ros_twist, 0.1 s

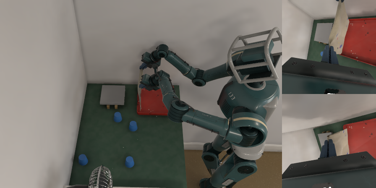R 615 -300 1039, 58 -7 -81, -81 -14 -57, 2. L 586 -144 1041, 59 -28 -76, -81 -14 -57, 3. Base. Camera 357 1110 2421, 12 -65 -75, -98 -19 1

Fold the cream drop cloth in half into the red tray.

right_twist: {linear: {x: 0.000, y: 0.003, z: -0.009}, angular: {x: 0.00, y: 0.01, z: -0.09}}
right_gripper: {position: 0.000}
left_twist: {linear: {x: 0.000, y: 0.000, z: 0.000}, angular: {x: 0.00, y: 0.00, z: 0.00}}
left_gripper: {position: 0.000}
cmd_vel: {linear: {x: 0.000, y: 0.000}, angular: {z: 0.00}}
